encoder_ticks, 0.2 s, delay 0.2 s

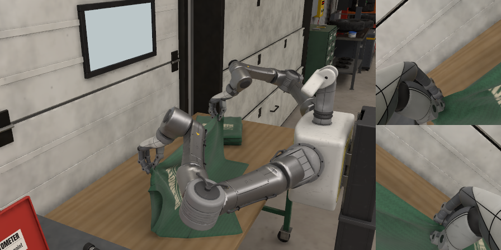R joints 74 77 -47 115 -105 85 -125, 562 -245 1041, -1 0 -100, 100 0 -1, 2, tips 18 44 132, 25 61 135, 6 63 134, -11 58 131. L joints 53 85 -32 135 72 -83 63, 558 327 1045, 0 0 -100, -100 0 0, 0, tips 20 -56 130, 23 -66 137, 5 -59 135, -11 -54 132. Torso joints 620. Base. Camera -131 1348 1697, 44 -82 -37, -88 -47 -1
2891,2923,1518,3361,854,3015,627,2,18,44,132,25,61,135,6,63,134,-11,58,131,2651,3015,1686,3583,2865,1099,2769,0,20,-56,130,23,-66,137,5,-59,135,-11,-54,132,620,0,0,2048

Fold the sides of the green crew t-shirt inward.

2888,2911,1511,3340,843,3008,616,0,18,52,129,24,55,133,6,60,133,-11,58,131,2656,2995,1674,3564,2849,1096,2761,0,22,-80,115,21,-39,125,6,-49,130,-11,-55,132,620,0,0,2048
